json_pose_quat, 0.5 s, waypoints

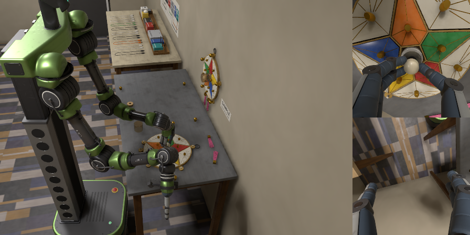R 520 -451 972, 0 0 -100, 0 100 0, 126, tips 0 -75 146, 12 74 147, -12 74 147. L 536 19 862, -1 -2 -100, 61 79 -2, 20, tips 0 21 145, 12 -17 146, -12 -16 146. Base. Camera 487 -1216 2110, 6 76 -64, 100 -4 4
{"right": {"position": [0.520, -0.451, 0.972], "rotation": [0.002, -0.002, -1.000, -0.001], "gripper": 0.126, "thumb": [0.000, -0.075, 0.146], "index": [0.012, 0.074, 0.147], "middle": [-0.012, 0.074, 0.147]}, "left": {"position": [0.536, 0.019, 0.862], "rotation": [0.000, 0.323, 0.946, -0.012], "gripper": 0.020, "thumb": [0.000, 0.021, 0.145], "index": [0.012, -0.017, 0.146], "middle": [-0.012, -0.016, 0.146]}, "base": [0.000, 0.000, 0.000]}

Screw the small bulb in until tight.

{"left": {"position": [0.535, 0.019, 0.862], "rotation": [0.003, 0.366, 0.930, -0.009], "gripper": 0.013, "thumb": [0.000, 0.018, 0.145], "index": [0.012, -0.014, 0.146], "middle": [-0.012, -0.013, 0.146]}}
